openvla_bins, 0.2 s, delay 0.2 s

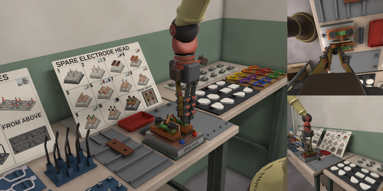R 135 59 924, 5 92 38, -60 -28 75, 23. Base. Camera 1342, -5 -92 -38

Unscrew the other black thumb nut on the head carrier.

129 129 128 124 52 97 74 128 128 128
